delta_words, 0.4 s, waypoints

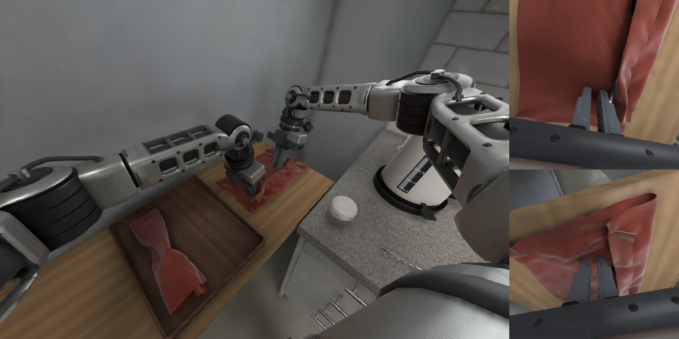R 74 424 450, -24 92 -32, 71 -5 -70, 11. L -13 428 347, 15 99 8, 71 -5 -70, 10. Base. Head -22 45. Camera 443, 0 71 71, 100 0 0

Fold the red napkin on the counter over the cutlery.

R right 3 down 3 near 4 open 9 L right 3 down 2 near 3 open 7 B500500500 E500500
